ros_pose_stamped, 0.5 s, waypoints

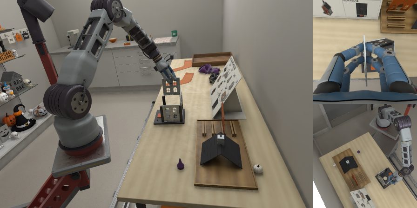R 719 394 226, 42 -27 -87, -42 -90 7, 0, tips 18 -7 146, 18 6 146, -18 6 146, -18 -7 146. Base. Camera 358 -757 702, 18 87 -46, 96 -26 -12
pose: {position: {x: 0.7194, y: 0.3935, z: 0.2255}, orientation: {x: 0.945, y: -0.200, z: 0.242, w: 0.089}}
gripper: {position: 0.0000}
thumb: {thumb_x: 0.0184, thumb_y: -0.0071, thumb_z: 0.1457}
index: {index_x: 0.0184, index_y: 0.0064, index_z: 0.1457}
middle: {middle_x: -0.0184, middle_y: 0.0061, middle_z: 0.1462}
ring: {ring_x: -0.0184, ring_y: -0.0074, ring_z: 0.1458}
base: {forward: 0.0000, left: 0.0000, turn_left: 0.000}

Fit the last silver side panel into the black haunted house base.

pose: {position: {x: 0.7188, y: 0.3934, z: 0.1657}, orientation: {x: 0.946, y: -0.201, z: 0.241, w: 0.085}}
thumb: {thumb_x: 0.0184, thumb_y: 0.0052, thumb_z: 0.1394}
index: {index_x: 0.0184, index_y: -0.0106, index_z: 0.1377}
middle: {middle_x: -0.0184, middle_y: -0.0126, middle_z: 0.1366}
ring: {ring_x: -0.0184, ring_y: 0.0106, ring_z: 0.1366}
